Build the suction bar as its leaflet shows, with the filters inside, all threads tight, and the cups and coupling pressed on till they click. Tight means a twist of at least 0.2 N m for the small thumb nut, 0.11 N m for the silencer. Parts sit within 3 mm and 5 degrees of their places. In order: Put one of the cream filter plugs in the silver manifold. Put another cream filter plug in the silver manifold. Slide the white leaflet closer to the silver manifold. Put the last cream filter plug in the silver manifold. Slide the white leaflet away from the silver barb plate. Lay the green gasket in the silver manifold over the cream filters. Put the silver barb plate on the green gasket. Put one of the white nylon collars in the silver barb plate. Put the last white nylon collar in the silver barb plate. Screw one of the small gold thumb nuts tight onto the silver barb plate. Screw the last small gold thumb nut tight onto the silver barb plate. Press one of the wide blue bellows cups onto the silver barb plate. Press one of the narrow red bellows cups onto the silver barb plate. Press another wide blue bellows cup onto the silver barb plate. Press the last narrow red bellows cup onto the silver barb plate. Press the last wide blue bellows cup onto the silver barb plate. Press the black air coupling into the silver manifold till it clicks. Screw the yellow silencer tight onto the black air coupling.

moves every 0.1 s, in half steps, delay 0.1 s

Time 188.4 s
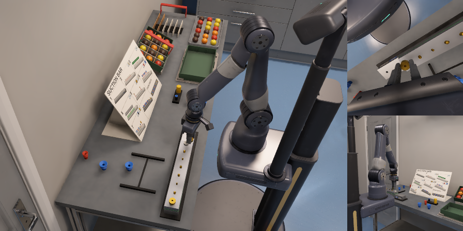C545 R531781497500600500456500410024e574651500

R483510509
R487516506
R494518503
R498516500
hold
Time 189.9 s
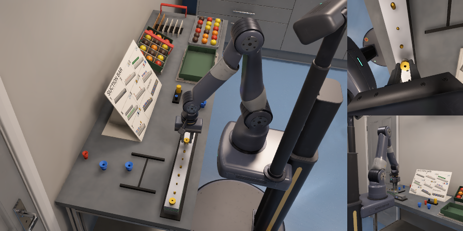C545 R527786498500600500402500518023e567652501

R500502502498604500500
R500504502500606500500
R500504502500606500500
R500504502498604500500
R500504502498606500500
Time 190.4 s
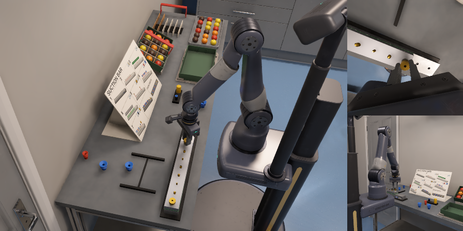C545 R527786498500600500461500592023e566653501

R500504502498606500500
R500504502498606502500
R500504502500604502500
R500504502498606500500
R500504502498604500500
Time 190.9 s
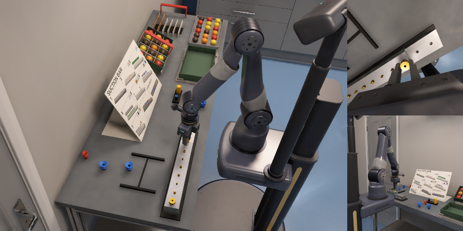C545 R527786498500600500555500583023e566653501

R500504502500606500500
R500504502500604500500
R500504502498606502500
R500504502498606502500
R500504502500606500500
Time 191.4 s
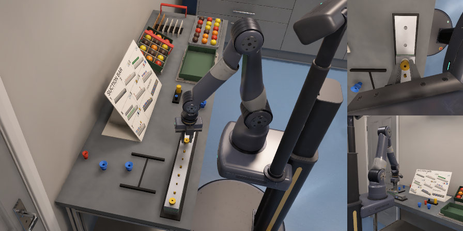C545 R527786498500600500600500501023e566653501

R500504502500606500500
R500504502498606500500
R500504502498606500500
R500504500500600500500
R500504500500560500500
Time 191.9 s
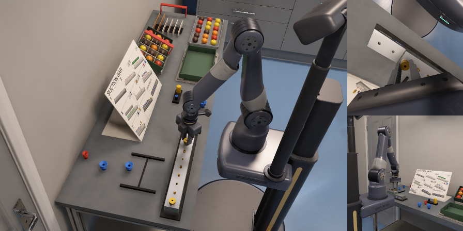C545 R527786498500600500555500417023e566653501

R500504502500522500500
hold
hold
R500504502500502500515
R500504502500502500512
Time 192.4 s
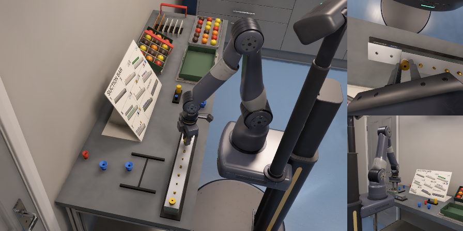C545 R527786498500600500532500405023e566653501

hold
hold
R502498500500492500500
R502498500500454500500
R500500500500414500500
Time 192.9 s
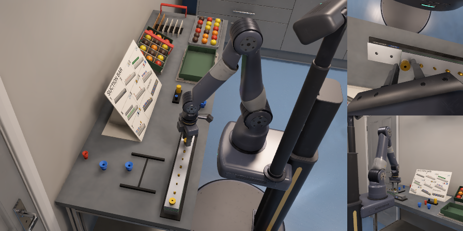C545 R527786498500600500533500406035e566653501

R500500502500394500500
R500500502500390500500
R502498502500392500500
R500498500500392500500
R500500500500390500500
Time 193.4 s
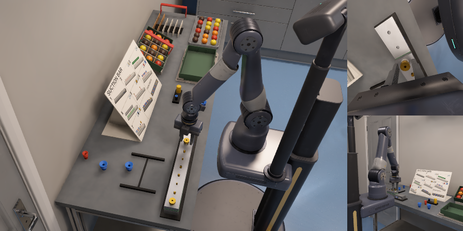C545 R527786498500600500595500470035e566653501

R500500500500392500500
R502500502500392500500
R502498502500392500500
R500498502500392500500
R500500500500390500500
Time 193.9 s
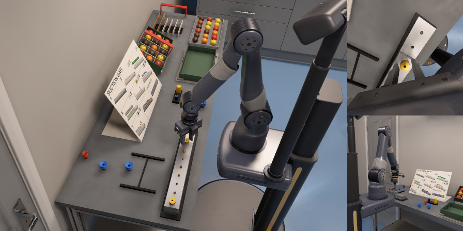C545 R527786498500600500575500566035e566653501

R500500500500392500500
R500500502500392500500
R500500502500392502500
R502500502502392502500
R502498502502392500500
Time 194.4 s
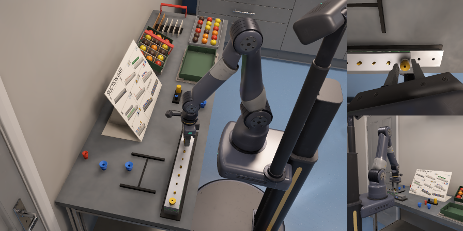C545 R527786498500600499481501598035e566653501

R500498500500392500500
R500500500500394500500
R500500502502392500500
R500498502502392500500
R502498500500392500500
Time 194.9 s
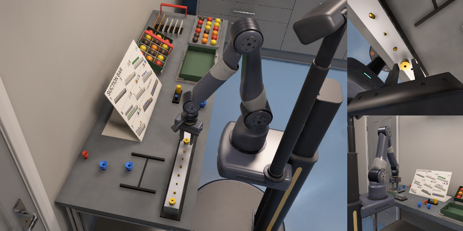C545 R527786498500600500406500535035e566653501

R502500500500392500500
R500500502500390500500
R500500502500392500500
R500498502500392502500
R500498500500392502500
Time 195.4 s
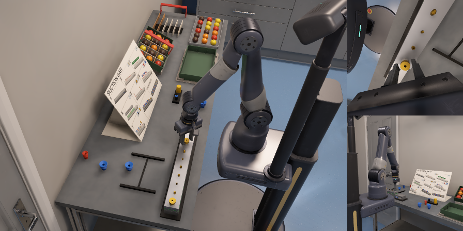C545 R527786498500600500422500438035e566653501

R502500500502400500500
R500500500502436500500
R500500502500478500500
hold
hold
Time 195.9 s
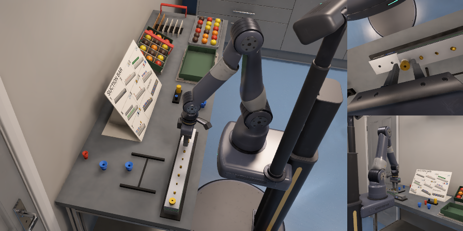C545 R527786498500600500480500402035e566653501

R500498500500502500480
hold
hold
R502500502
R502500502500506500500
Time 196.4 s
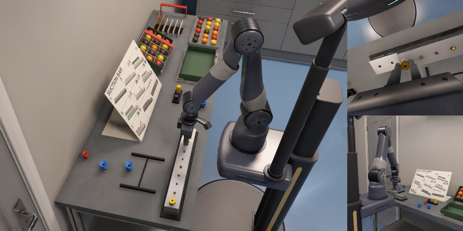C545 R527786498500600500479500402025e566653501

R502500502498544500500
R502500500498586500500
R500500500500606500500
R500500500500608500500
R500500500498610500500
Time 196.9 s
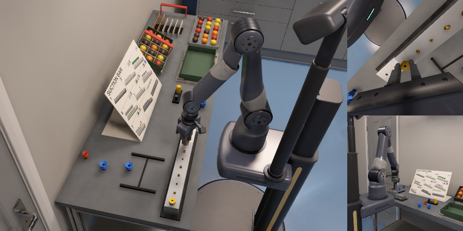C545 R527786498500600500432500427025e566653501

R500500500498608500500
R500500500498608500500
R498500500498608500500
R498500500498608500500
R498500502500610500500
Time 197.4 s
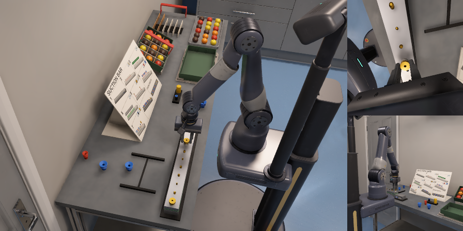C545 R527786498500600500402500520025e566653501

R498500502500610500500
R498500502498610502500
R498500502498608502500
R498500502500608500500
R498500502500608500500
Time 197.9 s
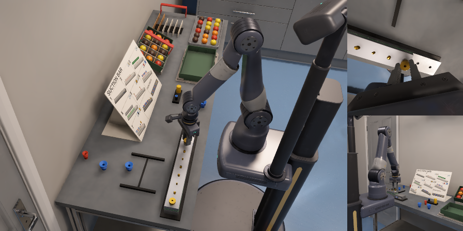C545 R527786498500600500468500595024e566653501

R498500502498608500500
R499500504498610502500
R499500504500610502500
R501500504500608500500
R501500504500610500500
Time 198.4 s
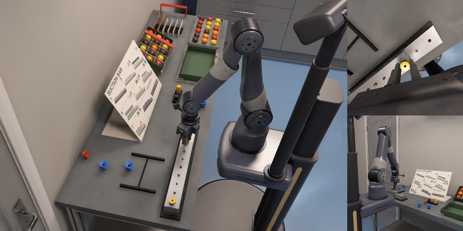C545 R527786498500600500564500577024e566653501

R501500504500610500500
R501500504500610500500
R501502504500610500500
R501502504500608502500
R500502502500608502500
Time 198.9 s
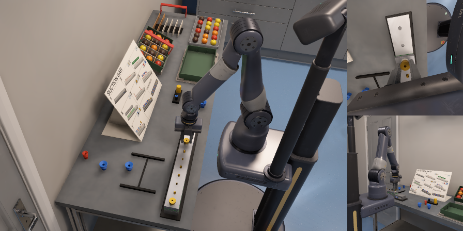C545 R527786498500600500599500484024e566653501

R500502502498608500500
R500500500498608500500
R500500500500600500500
R500500502500564500500
hold
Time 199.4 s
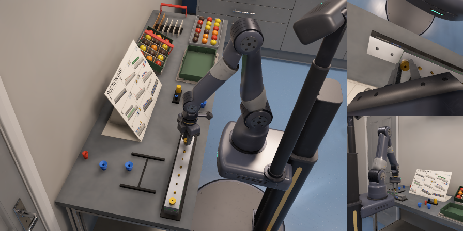C545 R527786498500600500540500408023e566653501

hold
hold
R500500502500500500515
R500500502500500500512
hold
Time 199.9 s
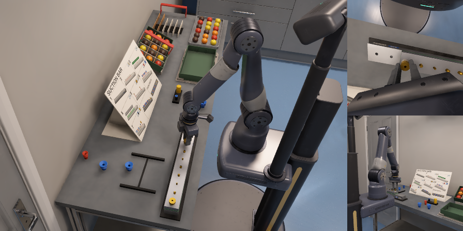C545 R527786498500600500530500405028e566653501

hold
R500500500500474500500
R500500500500432500500
R500500500500402500500
R502500502500392500500
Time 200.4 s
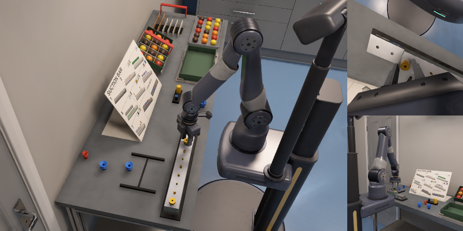C545 R527786498500600500560500420035e566653501

R502500502500392500500
R500498502500392500500
R500498500500392500500
R500500500500392502500
R500500502500390502500
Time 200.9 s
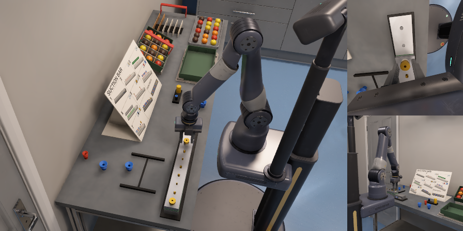C545 R527786498500600500600500510035e566653501

R500500502502390500500
R502500500502392500500
R502500500500392500500
R500498502500392500500
R500498502502392500500
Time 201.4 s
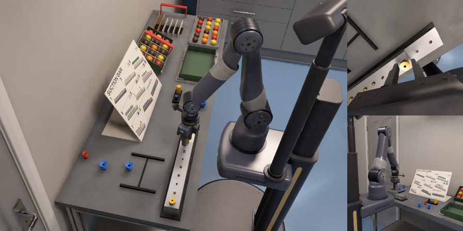C545 R527786498500600500543500590035e566653501

R500500502502390500500
R500500500500390500500
R500500500500392500500
R502500502500392500500
R502500502502392500500
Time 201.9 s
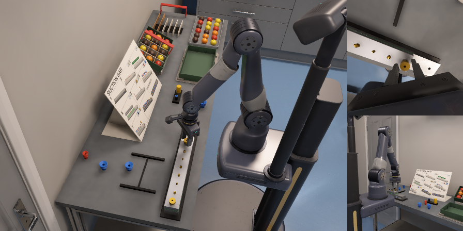C545 R527786498500600500445500583035e566653501

R500498502502392500500
R500498500500392500500
R500500500500392500500
R500500502500392500500
R500500502500392500500
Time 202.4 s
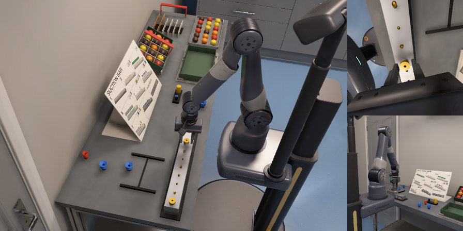C545 R527786498500600500400500496035e566653501

R500500502500390502500
R500500500502392502500
R502498500502392500500
R502498500500390500500
R500500502500416500500
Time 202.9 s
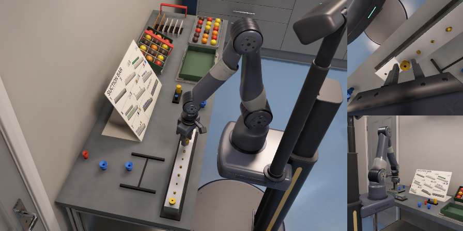C545 R527786498500600500453500412035e566653501

R500500502500460500500
hold
hold
hold
R500500502500500500480
hold
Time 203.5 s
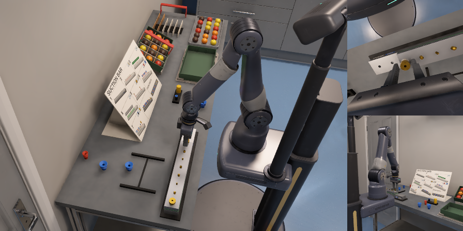C545 R527786498500600500479500402035e566653501

hold
hold
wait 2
R502498502500526500500
R502500502500570500500
R502500502500598500500
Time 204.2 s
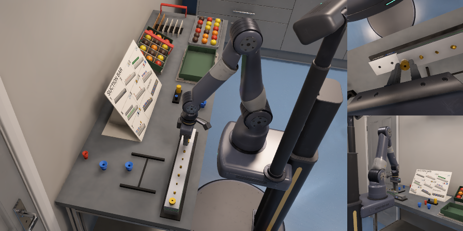C545 R526786498500600500472500404025e566653501

R502500502500608500500
R502500502498610500500
R502500500498608500500
R502500500498608500500
R502500500500608500500
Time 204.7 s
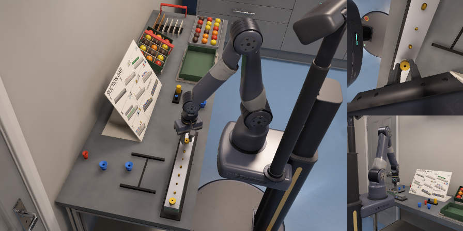C545 R527786499500600500404500471025e566653501

R500500500500608500500
R500500500498608500500
R500500500498610500500
R500500500498610500500
R500500500498610500500
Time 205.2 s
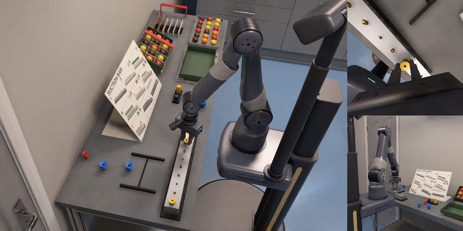C545 R527786498500600500425500566025e566653501

R498500500498608500500
R498500500498610500500
R498500500498608500500
R498500500500610500500
R498500500500608500500
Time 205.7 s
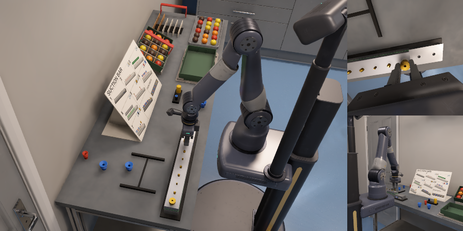C545 R527786498500600500519500598025e566653501

R498500500498608502500
R498500502498610502500
R498500502498608500500
R498500502500610500500
R498500502500610500500
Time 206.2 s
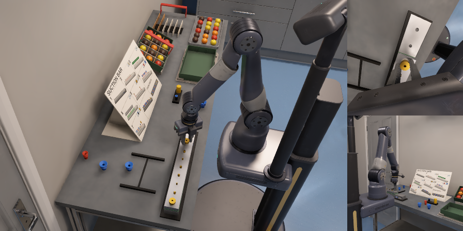C545 R527786498500600500594500535025e565653501

R498500502500610502500
R499500504500608502500
R499500504500610500500
R501500504500610500500
R501500504500608502500
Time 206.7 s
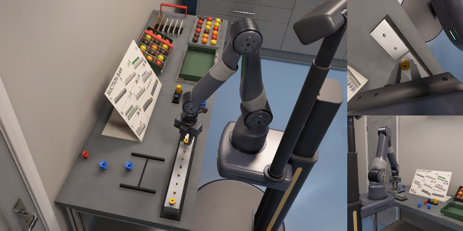C545 R527787498500600500578500437025e565653501

R501500504500584502500
R500500502500540500500
hold
hold
R500500502500500500514
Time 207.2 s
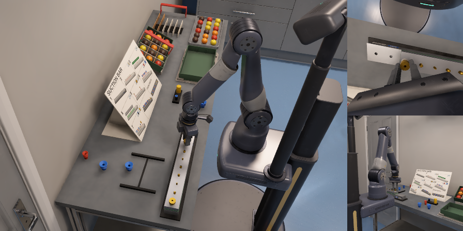C545 R526787498500600500530500405025e565653501

R500500502500500500510
hold
hold
R502500502500492500500
R502500502500458500500
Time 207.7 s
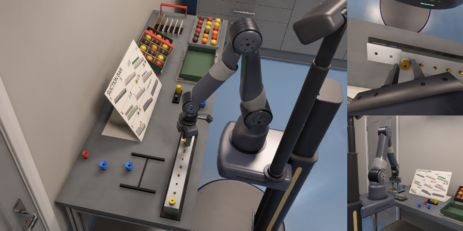C545 R526787498500600500530500404035e565653501

R500498502500420500500
R500498500500402500500
R500500500500398500500
R502500502500398500500
R502500502500398500500
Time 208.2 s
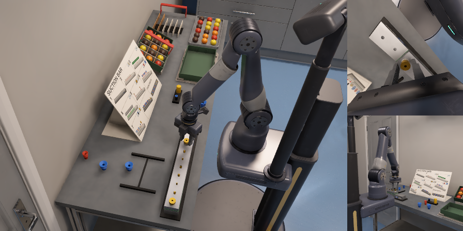C545 R526787498500600500584500446035e565653501

R500500502500400500500
R500500500500400500500
R500498500500398500500
R502498502500398500500
R500500502500400502500
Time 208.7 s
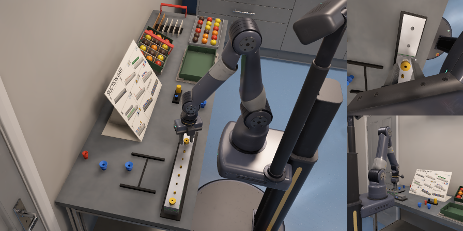C545 R526787498500600500592500538035e565653501

R500500500500398502500
R502500500502398500500
R502500502502400500500
R500500502500400500500
R500498502500400500500
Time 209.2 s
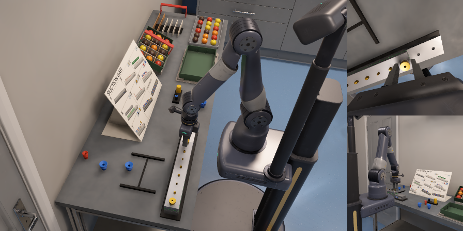C545 R527787498500600500521500598035e565653501

R500498500502398500500
R500500500502398500500
R500500502500398500500
R502500502500398500500
R502500502500398500500
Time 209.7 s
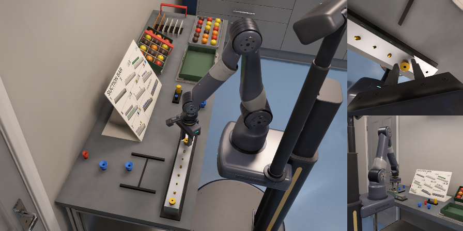C545 R526787498500600500432500574035e565653501

R500500500500398500500
R500498500502400500500
R502498502502400500500
R500500502500400500500
R500500502500398500500
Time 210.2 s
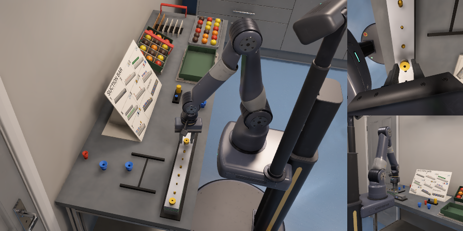C545 R527787498500600500401500487035e565653501

R500500500500400500500
R502500500500398500500
R502500502500398502500
R500498502500406502500
R500498500500440500500
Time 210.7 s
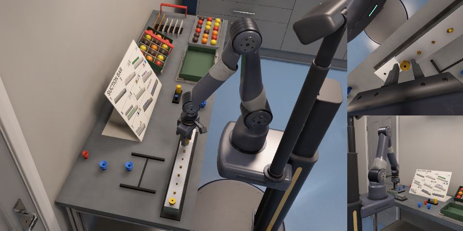C545 R527787498500600500454500411035e565653501

hold
R502500502500498500500
hold
hold
hold
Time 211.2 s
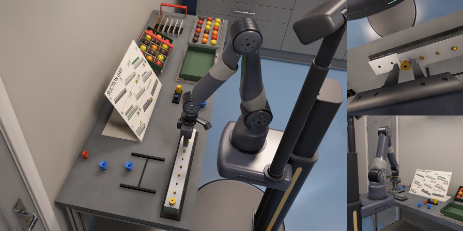C545 R527787499500600500479500402035e565653501

R500500500500500500480
hold
hold
hold
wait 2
R500498502500524500500
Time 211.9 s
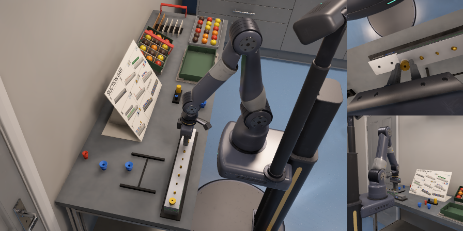C545 R526787498500600500479500402025e565653501

R500498502500568500500
R500498502500598500500
R500498502498608500500
R500498502498608500500
R500500502498608500500
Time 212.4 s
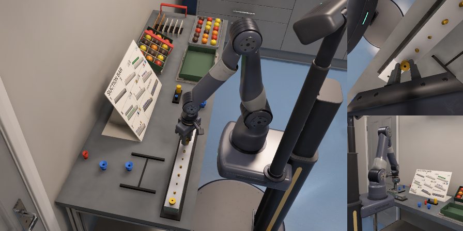C545 R527787498500600500424500434025e565653501

R500500502500608500500
R500500502500610500500
R500500502500610500500
R500500502500608500500
R500500502498608500500
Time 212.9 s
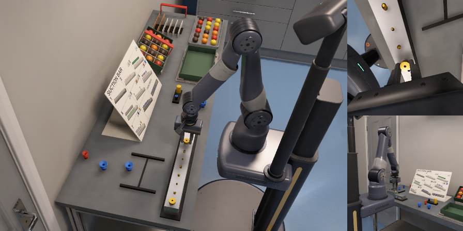C545 R527787498500600500405500531025e565653501

R500500502498608500500
R500500502500610500500
R500500502500608500500
R500500502500608500500
R500500502498610500500
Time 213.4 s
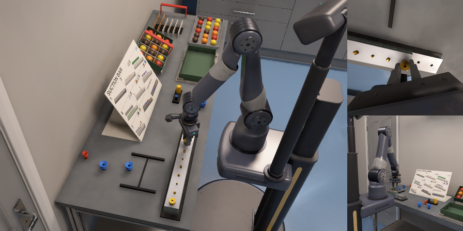C545 R527787498500600500477500597025e565653501

R500500502498610500500
R500500502500610500500
R500500502500608500500
R500500502500610500500
R500500502500610500500
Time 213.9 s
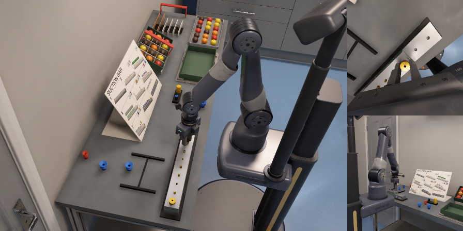C545 R527787498500600500572500570025e565653501

R500500502498608500500
R500500502498608500500
R500500502500608500500
R500500502500608500500
R500500502500610500500
